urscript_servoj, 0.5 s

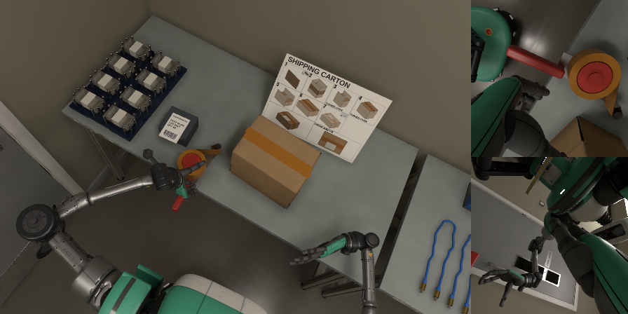R joints 53 47 -49 75 -24 101 5, 459 -139 981, 14 99 0, -98 14 14, 29, tips 55 104 74, 26 143 97, 4 153 102, -18 145 97, -39 120 89. L joints 117 83 -108 127 -94 64 20, 487 260 976, 80 -39 -46, 43 -16 89, 96, tips 15 13 123, 21 -104 125, 4 -106 125, -12 -107 121, -28 -104 102. Torso joints 233. Base. Camera 96 20 2122, 41 12 -91, 44 -90 8
servoj([0.9301, 0.8249, -0.8562, 1.3028, -0.4273, 1.7671, 0.0795]) # right
rq_move(178) # right
set_thumb([0.055, 0.104, 0.074]) # right
set_index([0.026, 0.143, 0.097]) # right
set_middle([0.004, 0.153, 0.102]) # right
set_ring([-0.018, 0.145, 0.097]) # right
set_little([-0.039, 0.120, 0.089]) # right
servoj([2.0418, 1.4553, -1.8904, 2.2093, -1.6379, 1.1195, 0.3459]) # left
rq_move(0) # left
set_thumb([0.015, 0.013, 0.123]) # left
set_index([0.021, -0.104, 0.125]) # left
set_middle([0.004, -0.106, 0.125]) # left
set_ring([-0.012, -0.107, 0.121]) # left
set_little([-0.028, -0.104, 0.102]) # left
set_torso([0.233])
set_base([0.000, 0.000, 0.0000])

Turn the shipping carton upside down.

set_thumb([0.056, 0.104, 0.074]) # right
set_ring([-0.018, 0.144, 0.098]) # right
set_little([-0.040, 0.123, 0.085]) # right
servoj([2.0188, 1.4980, -1.8507, 2.1103, -1.4398, 1.0726, -0.2206]) # left
set_index([0.021, -0.105, 0.124]) # left
set_ring([-0.012, -0.106, 0.121]) # left
